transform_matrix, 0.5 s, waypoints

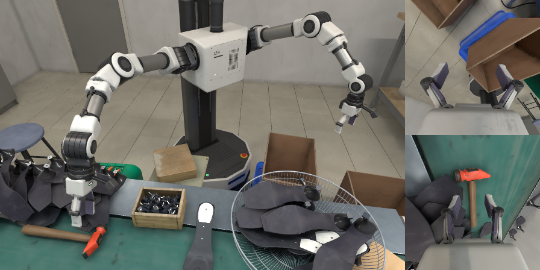R 506 -842 83, 22 -29 -93, 67 -65 36, 53. L 679 248 28, 0 0 -100, 0 -100 0, 96. Camera 1089 -813 716, -66 45 -60, 58 81 -2
right matrix: 0.713 0.667 0.218 0.506 0.700 -0.654 -0.288 -0.842 -0.049 0.358 -0.933 0.083; gripper: 0.053
left matrix: 1.000 0.001 0.001 0.679 0.001 -1.000 0.003 0.248 0.001 -0.003 -1.000 0.028; gripper: 0.096

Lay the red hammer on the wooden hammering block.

right matrix: 0.709 0.668 0.224 0.524 0.704 -0.651 -0.284 -0.853 -0.044 0.359 -0.932 0.029; gripper: 0.036
left matrix: 1.000 0.001 0.002 0.679 0.001 -1.000 0.002 0.248 0.002 -0.002 -1.000 0.028
